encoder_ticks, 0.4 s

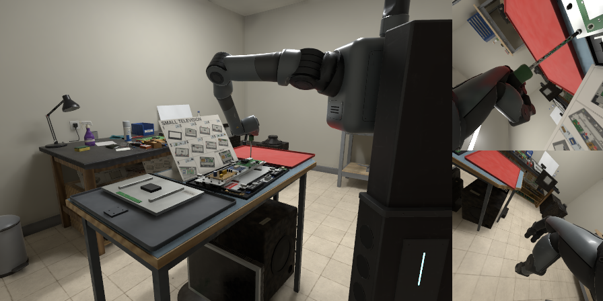R joints -35 105 2 84 -26 44 102, 469 -516 184, 0 0 -100, 84 54 0, 63, tips 16 7 123, 27 86 125, 6 86 125, -16 86 121. L joints 70 83 -111 96 -54 -36 65, 660 371 175, 83 53 -16, -50 84 19, 0, tips 23 -35 95, 24 -41 68, 6 -40 66, -13 -38 60. Torso joints 739. Base. Camera -683 454 370, 98 1 -22, 1 -100 -1
1652,3243,2071,3000,1750,2548,3214,63,16,7,123,27,86,125,6,86,125,-16,86,121,2843,2996,789,3140,1438,1643,2787,0,23,-35,95,24,-41,68,6,-40,66,-13,-38,60,739,0,0,2048

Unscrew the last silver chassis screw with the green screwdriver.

1655,3245,2066,3000,1753,2547,3213,62,17,8,123,27,85,125,6,87,125,-16,86,121,2837,2948,779,3215,1761,1424,2564,0,23,-36,94,24,-41,66,6,-42,62,-13,-40,58,739,0,0,2048
